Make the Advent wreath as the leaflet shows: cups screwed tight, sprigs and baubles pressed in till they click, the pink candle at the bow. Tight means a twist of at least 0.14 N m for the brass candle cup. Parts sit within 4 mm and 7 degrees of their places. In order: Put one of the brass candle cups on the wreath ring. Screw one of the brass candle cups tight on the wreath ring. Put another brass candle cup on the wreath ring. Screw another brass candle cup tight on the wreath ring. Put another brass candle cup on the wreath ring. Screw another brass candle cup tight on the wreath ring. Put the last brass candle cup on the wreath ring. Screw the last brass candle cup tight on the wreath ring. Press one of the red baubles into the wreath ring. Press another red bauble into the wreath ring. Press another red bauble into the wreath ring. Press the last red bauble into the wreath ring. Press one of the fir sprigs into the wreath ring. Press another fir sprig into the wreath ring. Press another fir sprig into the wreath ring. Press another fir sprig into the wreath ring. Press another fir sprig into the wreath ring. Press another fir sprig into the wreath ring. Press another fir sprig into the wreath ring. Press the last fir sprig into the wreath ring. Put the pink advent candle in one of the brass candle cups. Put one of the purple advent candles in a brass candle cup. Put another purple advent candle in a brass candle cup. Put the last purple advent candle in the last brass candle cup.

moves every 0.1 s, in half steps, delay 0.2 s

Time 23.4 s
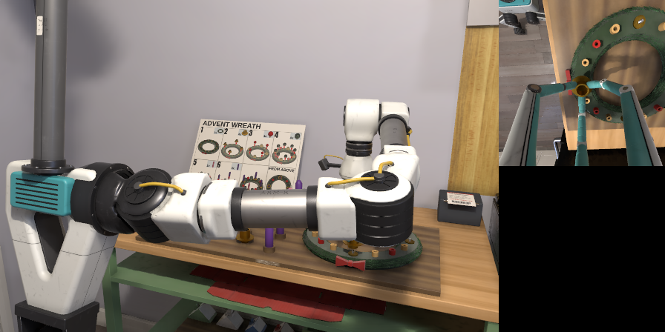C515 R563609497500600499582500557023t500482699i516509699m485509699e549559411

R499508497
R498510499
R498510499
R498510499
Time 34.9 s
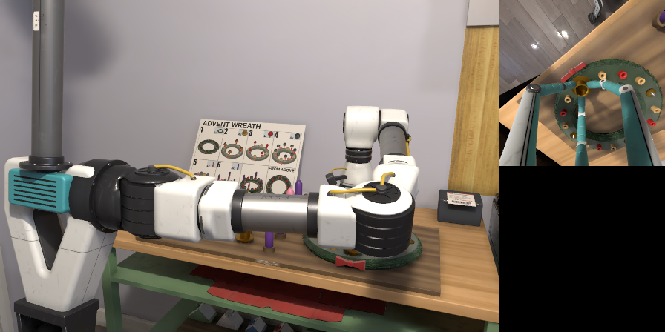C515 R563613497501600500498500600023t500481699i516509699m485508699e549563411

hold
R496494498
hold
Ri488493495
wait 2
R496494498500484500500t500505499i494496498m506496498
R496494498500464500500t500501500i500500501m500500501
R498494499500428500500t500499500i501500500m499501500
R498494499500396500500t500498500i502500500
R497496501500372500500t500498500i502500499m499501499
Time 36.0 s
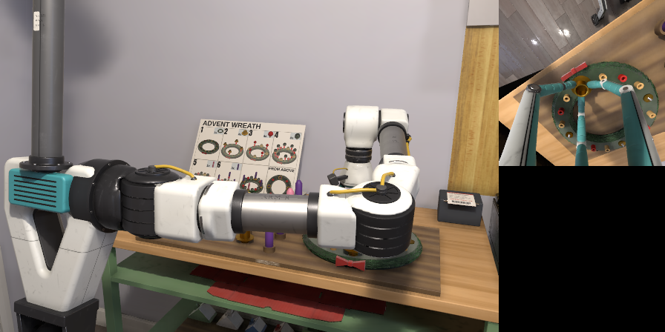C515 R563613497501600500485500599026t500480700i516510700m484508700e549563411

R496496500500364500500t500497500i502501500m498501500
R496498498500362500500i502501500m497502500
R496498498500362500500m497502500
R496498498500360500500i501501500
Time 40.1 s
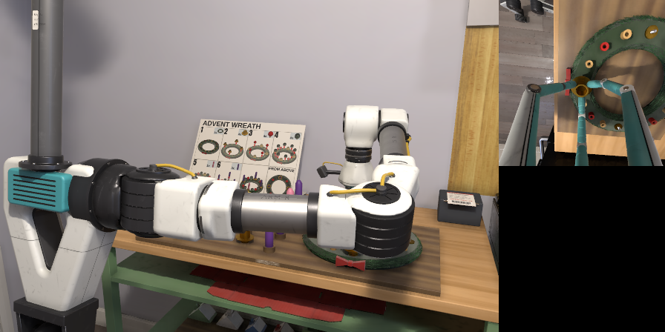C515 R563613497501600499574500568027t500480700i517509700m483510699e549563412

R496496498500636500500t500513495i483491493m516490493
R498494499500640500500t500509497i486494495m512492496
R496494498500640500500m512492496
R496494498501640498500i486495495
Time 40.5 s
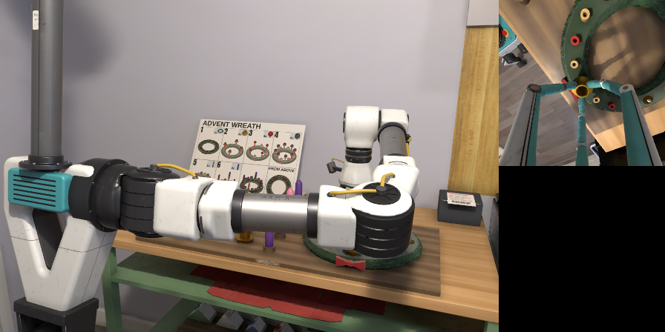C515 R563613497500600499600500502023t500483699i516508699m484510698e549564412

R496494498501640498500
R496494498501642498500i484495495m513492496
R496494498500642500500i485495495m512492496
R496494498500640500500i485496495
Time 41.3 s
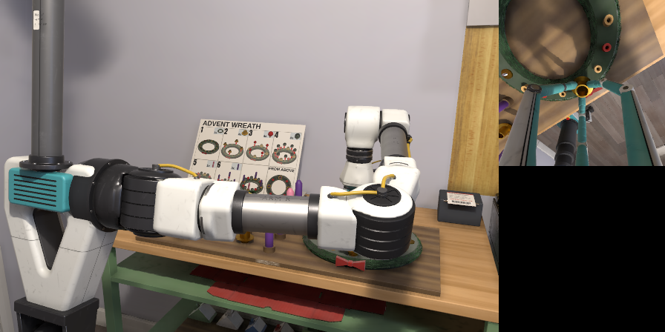C515 R563613496499600500492500400023t500483699i517508699m484510699e549564412

R494494498500642500500
R494494498500642500500e502494496
R494494498500640500500
R494494500500640500500
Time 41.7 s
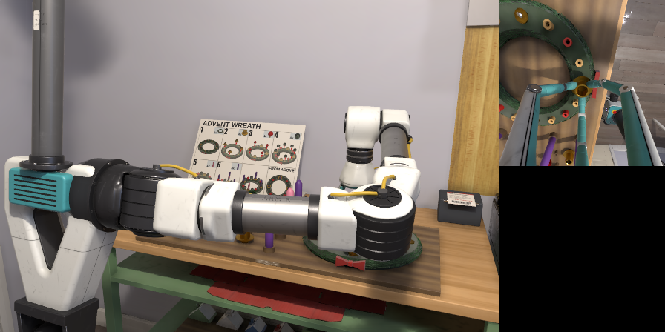C515 R563613496499600501421500439023t500483699i516508699m484509699e549564411

R494496500500640500500
R496494500500640500500
R496494500500640500500i479494493m518491493
R496494500500640500500
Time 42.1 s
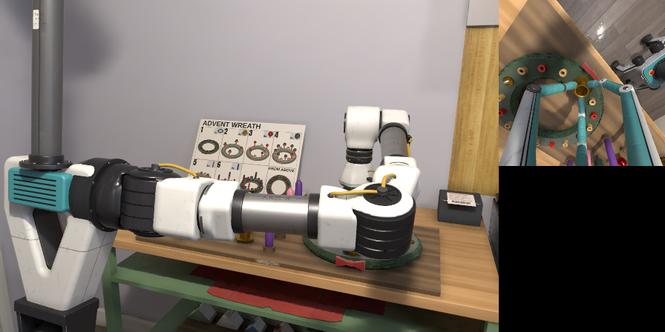C515 R562613496500600501402500518023t500483699i516508699m484509699e549563411

R496494500500642500500
R496494500500642500500
R496494500500634500500
R497494501500594500500
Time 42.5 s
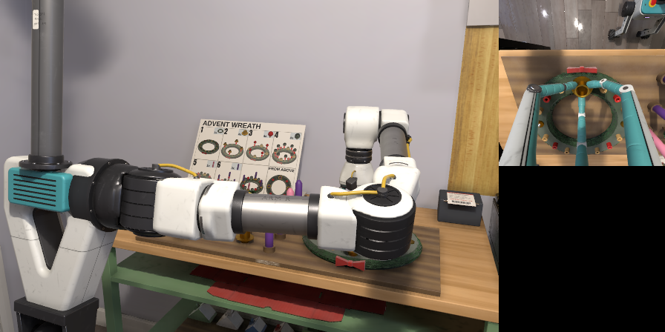C515 R562613496501600501447500585023t500483699i516508699m484509699e549564411

R497494501500550500500
Rt500512496m519491493
hold
hold
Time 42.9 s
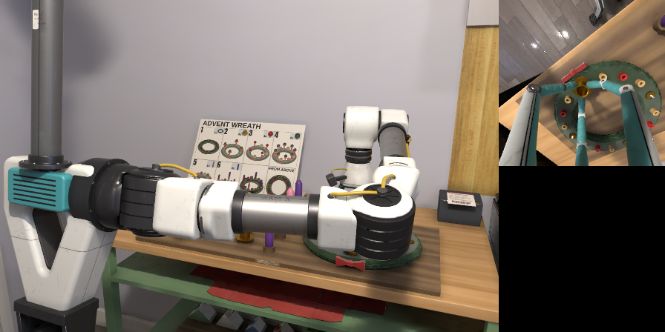C515 R562613497501600500497500600023t500483699i515509699m484509699e549564411

R497494501500484500500t500509497i484495495m515494495
R497494501500462500500t500503499i495498498m505498498
R496494500500426500500t500499500i501500500m499500500
R496494500500392500500t500499500i501500500m499501500
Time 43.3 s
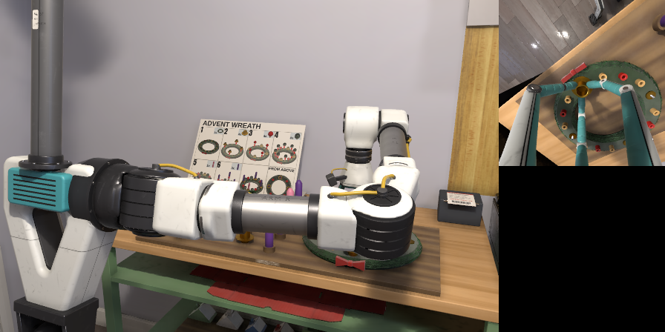C515 R562613497501600500493500600023t500483699i515509699m484509699e549564412

R496496498500372500500t500499500i502501500m499502500
R498498499500364500500t500499500i502501500m499502500
R498498499502362501500t500499500i502501500
R498498499502360501500
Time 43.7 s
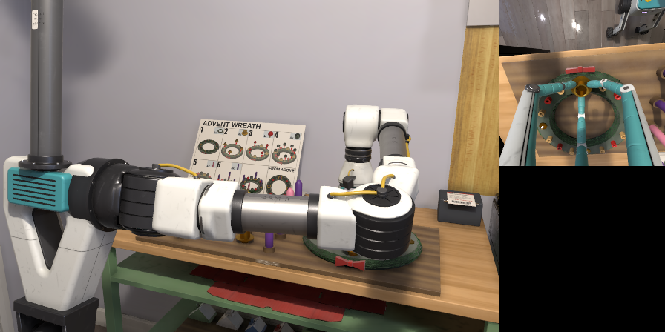C515 R562612496500600500437500577028t500480699i517510699m481510699e549564412

R498496499500360500500
R498496499501360498500
R498496499501362498500t500499500i501501500
R496496498501362498500t500498500i502501500m499501500
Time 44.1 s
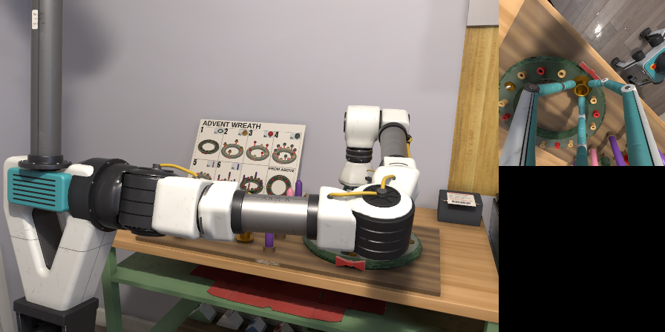C515 R562612496499600501400499505031t500479699i519510699m481511699e549564412

R496496498500362500500
R498498499500360500500
R498498499500360500500i500501500
R498498499500360500500
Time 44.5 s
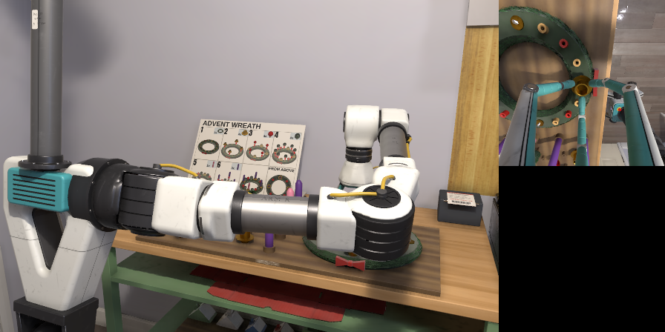C515 R563612496499600500428500430034t500477699i520511699m480512699e549564412

R496496498500362500500
R496498498500362500500e502494496
R496498498500362500500
R496496498502362501500
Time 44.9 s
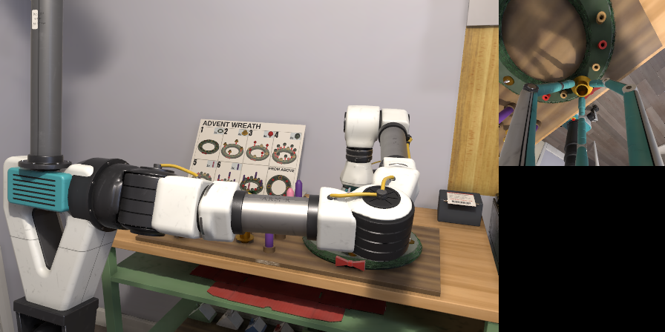C515 R563613496499600500503500400034t500477699i520512699m480512699e549565412

R496496498502360501500
R498496499500360500500
R498496499500360500500
R496498498500362500500
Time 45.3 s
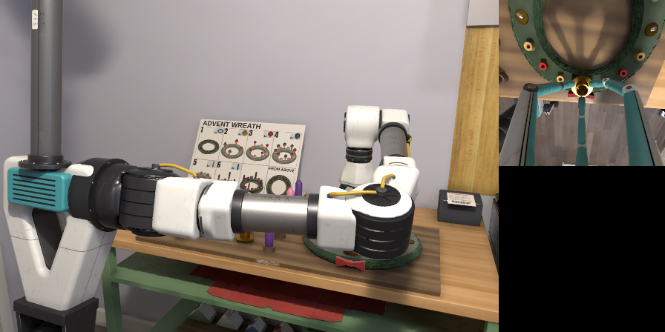C515 R563613496499600499575500434034t500477699i520512699m480512699e549564412

R496498498500362500500
R496496498500362500500
R498496499500360500500
R497498501500368500500
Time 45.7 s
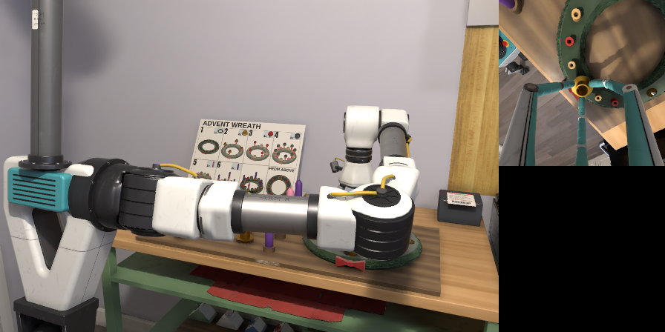C515 R563613496500600499599500511034t500477699i520512699m480512699e549564412

R498498499500406500500
hold
R496496498
hold
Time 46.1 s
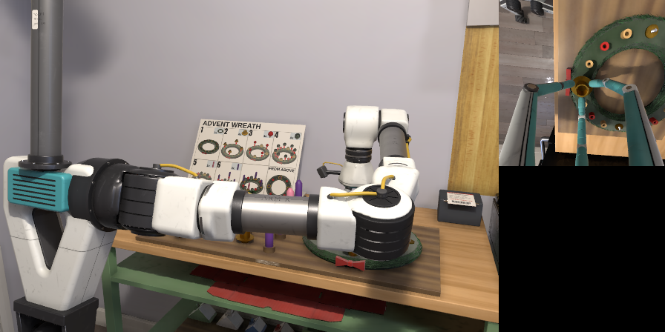C515 R563613497501600499569500572034t500477699i520512699m480512699e549564412

hold
R496496500500508500500t500504500i497498500m504498500
R496496500500522500500
R496496500500560500500t500504500i497498500
R496498500500598500500t500504500i497498500m499500500
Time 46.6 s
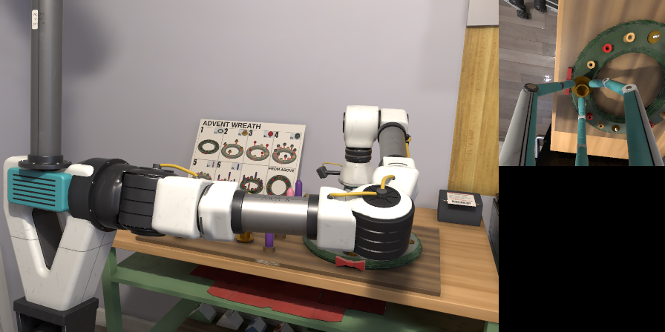C515 R563613497501600499568500573032t500478699i520512699m480511699e549564412

R496498500500626500500t500501500m502498500
R496496500500638500500t500504498i493496497m509494497
R498496499501640498500t500509497i487494495m515492495
R496496498501642498500t500512496i483492494m518488493
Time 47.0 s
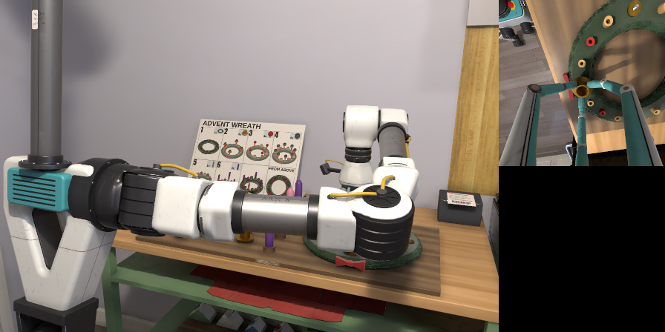C515 R563613497500600499594500534026t500482699i517509699m481511700e549565412

R496496498501640498500t500512496i483493494m518486493e500494494
R496496498500642500500i482493494m516485493
R496496498500640500500
R496496498500642500500i481494494m515484493
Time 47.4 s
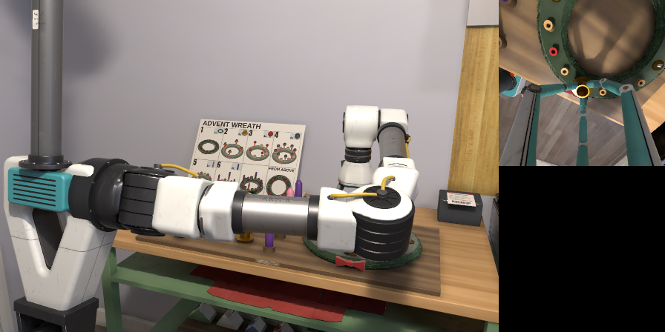C515 R563613497500600499588500453023t500484698i516507698m485513699e549565412

R494496498500640500500
R494496498500640500500
R494496498500640500500
R492496499500642500500i481495494
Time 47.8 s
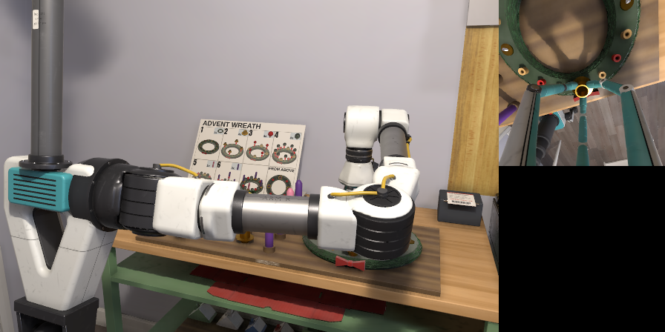C515 R563613496499600500524500403023t500484698i516508698m485512699e549564412

R492496499500642500500
R492496499500640500500
R494496500500640500500i481497494m514485493
R493496501500640500500
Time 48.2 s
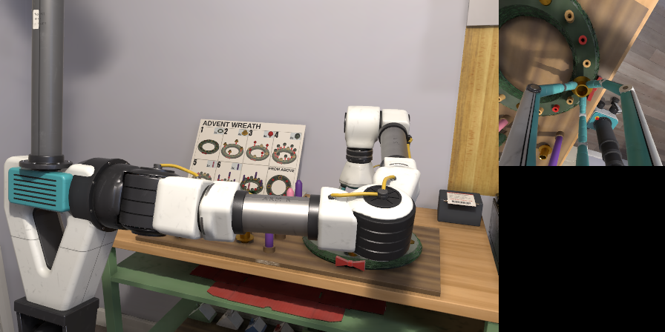C515 R563613496499600500443500418023t500483698i516507698m485511699e549564412

R493496501500640500500
R493496501500640500500
R495496502500642500500
R496496500500642500500e502494496
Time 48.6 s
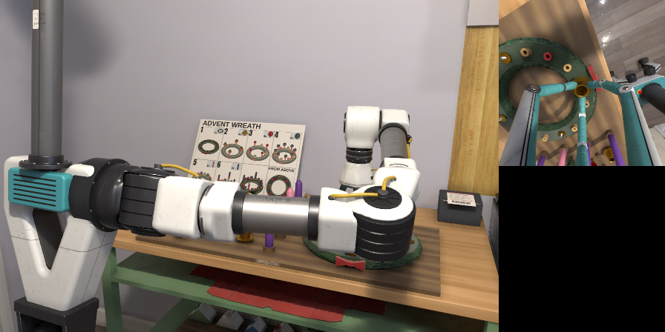C515 R562613496500600500401500486022t500482698i515508698m485510699e549565412

R496494500500642500500i480499494m511482493
R496496498500456500500i479501494m509479494
Ri480504495m508476494
Ri481506495m509475493
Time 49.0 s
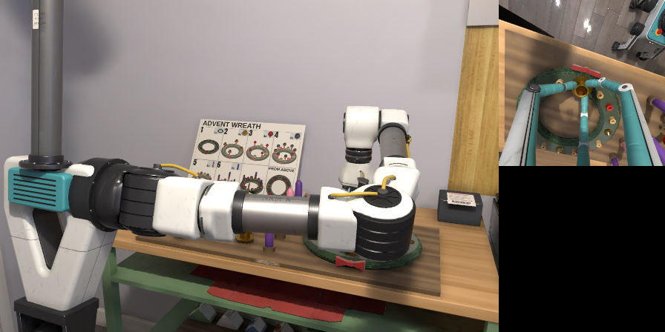C515 R562613496500600500423500564023t500482698i516504698m488515698e549564412

hold
Ri487499496m515480492
R500498504501502498500t500520493i480492492m524477487
R500498504501510498500t500521492i479491491m526476486
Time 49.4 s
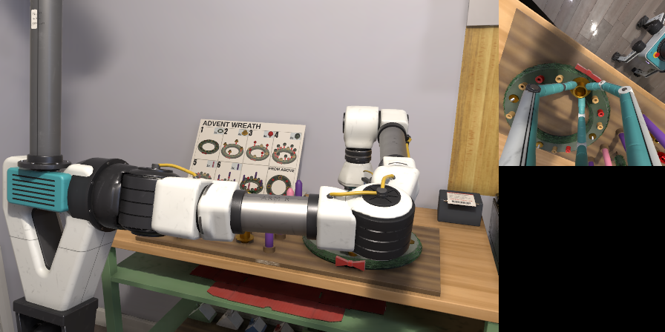C515 R562613495500600500405500531023t500482698i511509698m482510699e549564411

R498498504503518499500t500522492i478490490m526475486
R498498504502522501500
R498496504502524501500
R500496504500524500500
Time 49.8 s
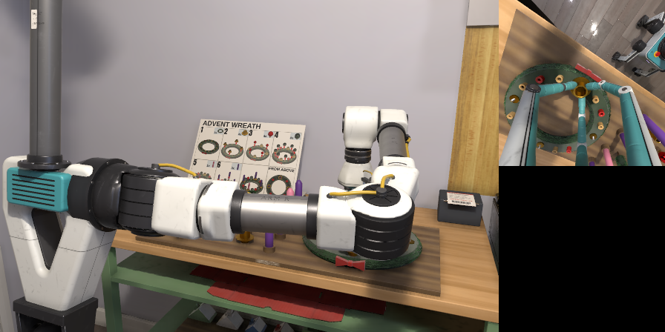C515 R562613496500600500406500535022t500482698i511508698m483510699e549564411

R500496504500524500500t500521493m523473487
R499498502501524498500
R499498502501520498500i475494490m521471486
R498498499500494500500
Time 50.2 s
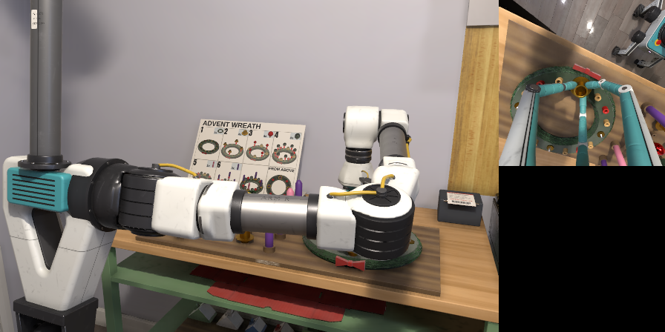C515 R562613496500600500412500547022t500482698i513507698m485512699e549564412

Ri474496491m520469487
hold
R498496499i475495491m520468486
hold
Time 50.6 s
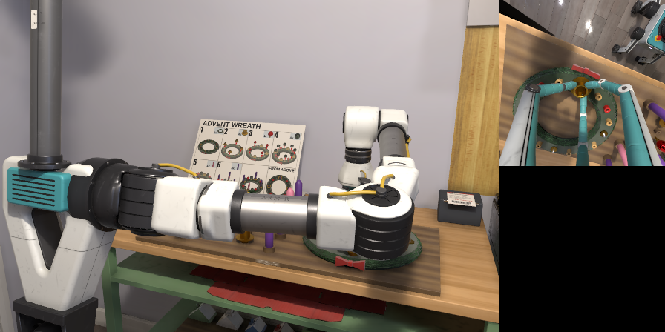C515 R562613496500600500413500549022t500482698i513506698m486512699e549564412

Rt500513496i485497495m513481493
Rt500502499i497500499m502497499
Rt500499500i501500500m499500500
Rt500499500i501501500m499500500
Rt500498500i501501500m498500500
Rt500498500i501502500m498500500
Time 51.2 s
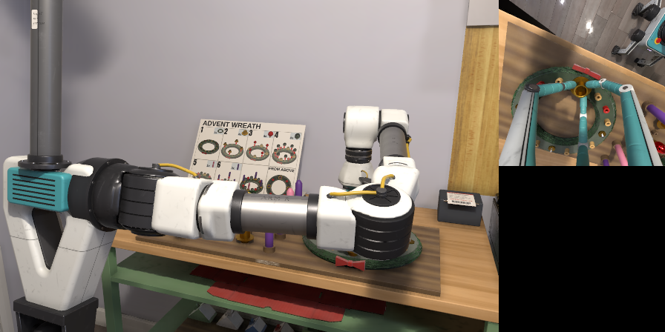C515 R562613496500600500412500548027t500479698i516507698m484514699e549564411

Rt500494500i507505500m493502500
Rt500495501i507505501m494501500
Rt500496501i506504501
hold
Rm499499500
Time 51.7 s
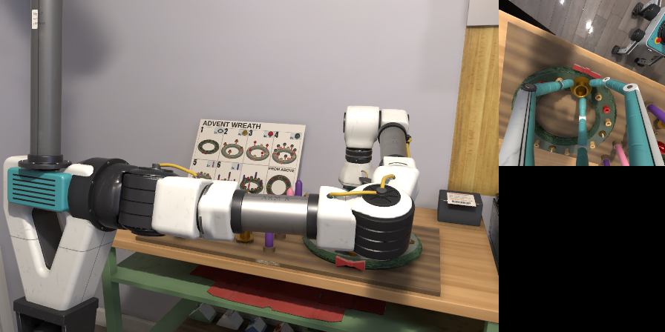C515 R562613496500600500412500548040t500473699i522512699m477515699e549564411

hold
R496488498
R494464498
R483440504
R459422516
R437416528501496498500e509490547
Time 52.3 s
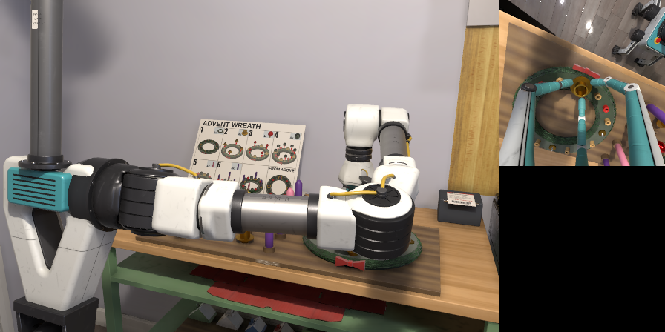C515 R562611496500600500412500548042t500473699i524513699m476514699e549564412

R419422536501474498500e508476551
R411430539500448500500e506462548
R403438543500420500500e503454555
R395440546500394500500e502452559
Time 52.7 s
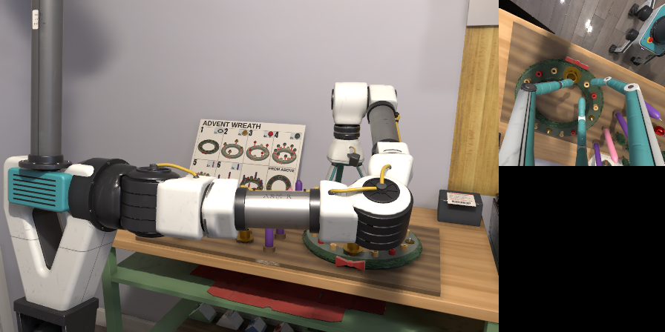C515 R554598500500600501411500545042t500473699i524513699m476514699e551562419

R385442550500374500500e499452566
R379446553500364500500e496452574
R376454556499360502500e491452581
R375468559499360502500
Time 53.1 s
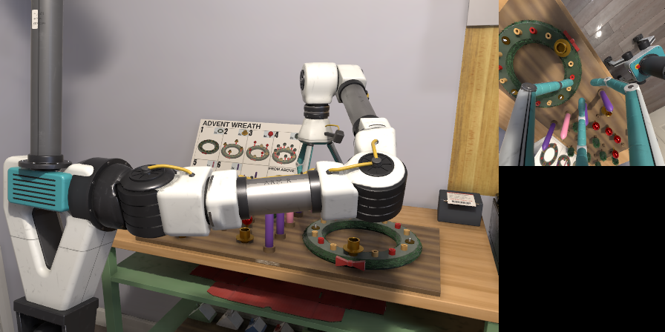C515 R537588508500600501401500489042t500473699i524513699m476514699e551554430

R372486560499358502500
R373518558500358500500
R385554555502368501500
R405592543501394503500e489486539
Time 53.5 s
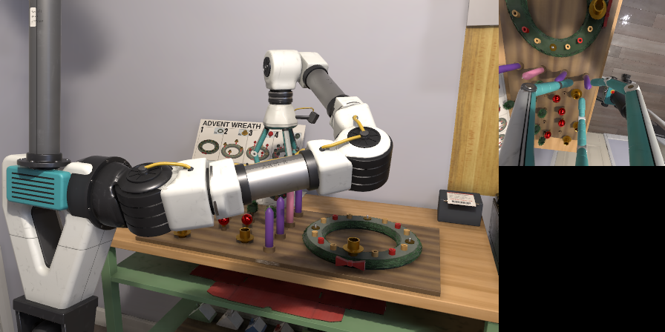C515 R516582518500600500442500419042t500473699i524513699m476514699e549546446

R430614530501426503500e494490515
R456618517502460501500e500502500
R475608507
R488586504
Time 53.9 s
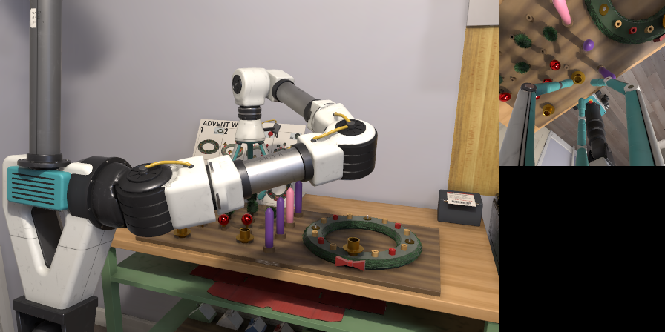C515 R499595527500600499505499400042t500473699i524513699m476514699e547545457

R494560500
R496530498
hold
hold
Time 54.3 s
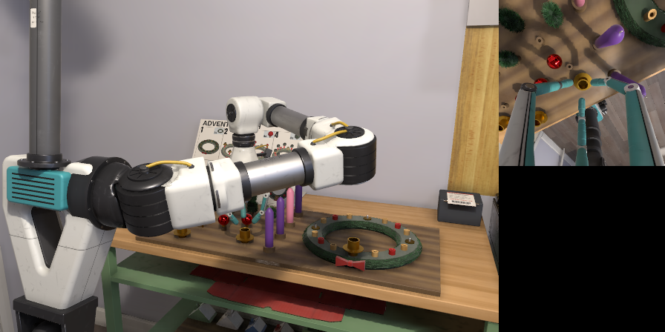C515 R496611529500600500513500401042t500473699i524513699m476514699e547549458

R496498498
hold
R496504498
R500520496
R500532494
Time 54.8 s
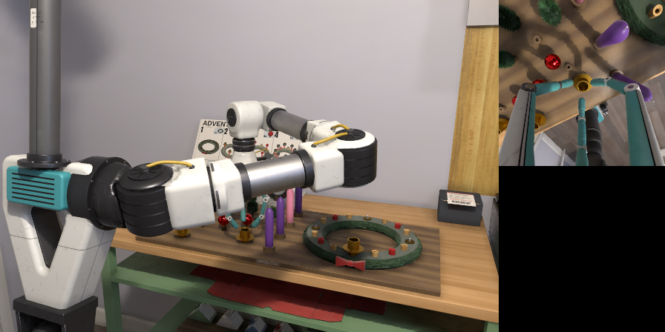C515 R496613529499600500513500401042t500473699i524513699m476514699e548550458

R500532494
R499522497
R496512498500500500500
hold
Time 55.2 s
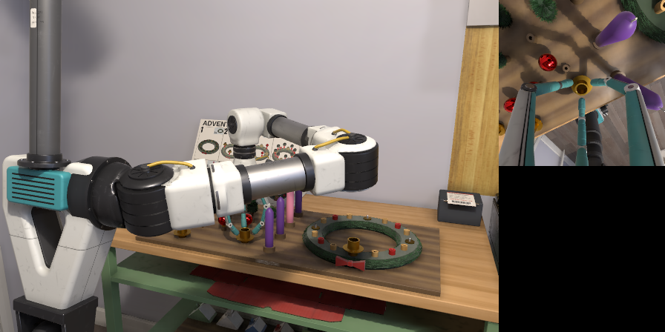C515 R496618528499600500513500401042t500473699i524513699m476514699e548552457

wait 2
Rt500502500i499500500m501500500
Rt500507500i494497500m506497500
Ri495497500m505497500
Rt500504499i494497499m506496499
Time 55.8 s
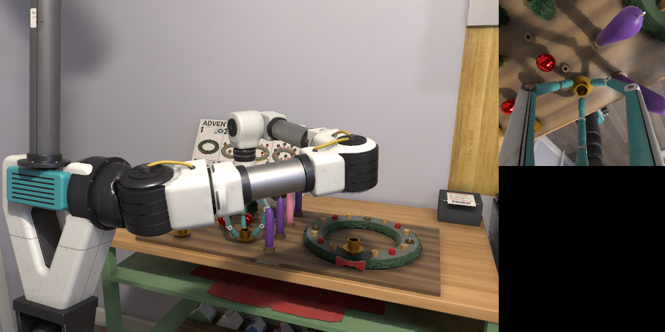C515 R496620528499600500513500401042t500473699i524513699m476514699e548553457

Rt500501500i500500501m501500500
Rt500504500i497498500m503498500
Ri497498501m503498501
Rt500503499i495497498m504498499
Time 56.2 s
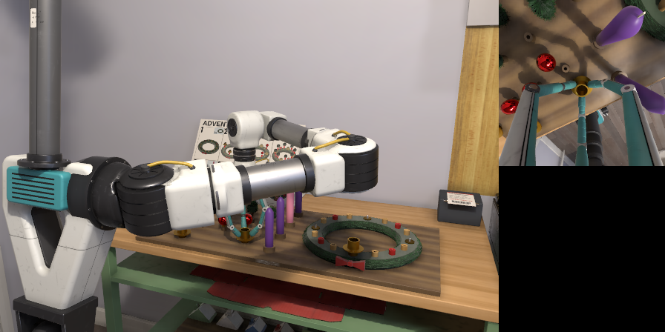C515 R496620528499600500513500401028t500480699i518510699m483510699e548553457

Rt500508497i489493496m511494496
Rt500513495i482490493m517490493
Rt500514495i482490493m517490493
Rt500513496i482489493
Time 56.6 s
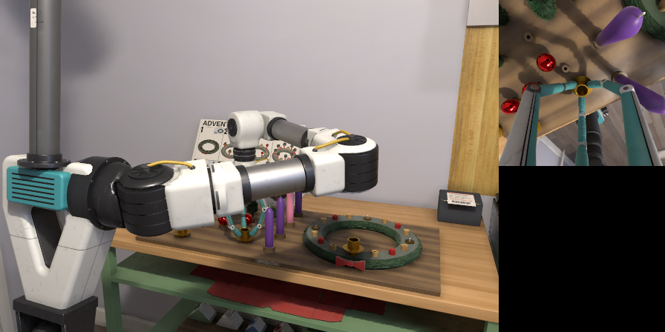C515 R496620528499600500513500401024t500482699i516509699m484509699e548553457

R498496499t500510497i485490494m514491494
R498478499500496500500t500507498i489492495m511493496
R500452500500490500500
R505416498500476500500m510494496
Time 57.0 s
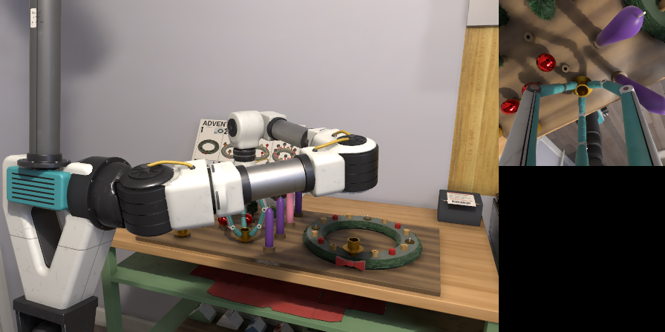C515 R496620528499600500513500401023t500483698i516510699m485509699e548553457

R512390496500462500500
R531372493500450500500t500509498i488492496m511494496e499460482
R552370489500446500500t500511497i486491495m513492495e500462472
R583386486500444500500t500512496i484490494m515491494e505474461
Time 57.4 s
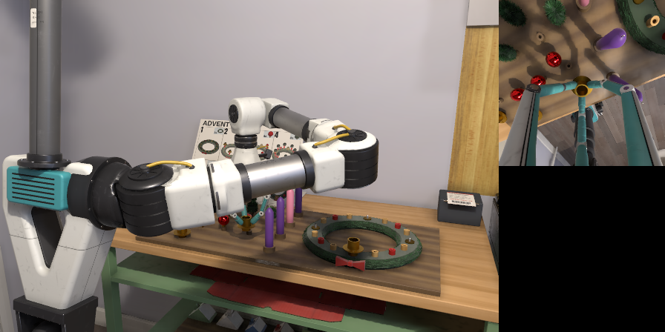C515 R498608528499600500524500403023t500482698i516509699m485509699e548549456

R609408486500444500500t500513496i483489494m516491494e508490454
R631442486498442499500e512502449
R642470486499442497500
R645498483499440497500
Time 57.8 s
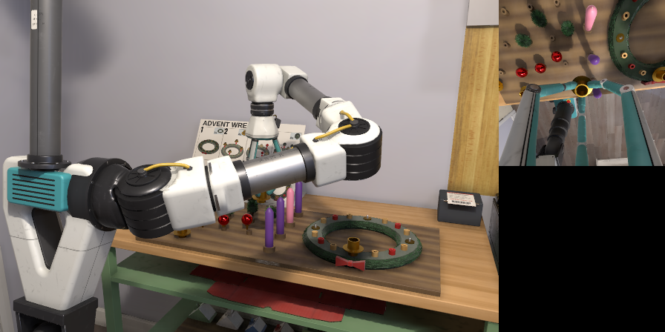C515 R510588526499600500554501416023t500482698i516509699m485509698e548544451

R648514480501440498500
R646526479501440498500
R646534479501440498500
R643542478501440498500
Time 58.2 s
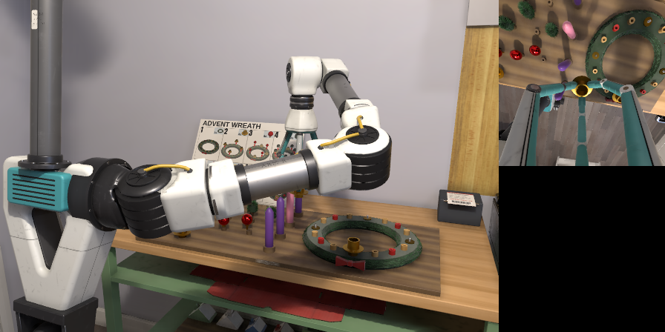C515 R536586523499600499580500440023t500482698i516509699m485509698e550547442

R643546478501442498500e504516469
R641546477501442498500
R640544479502442496500
R637544482502442496500
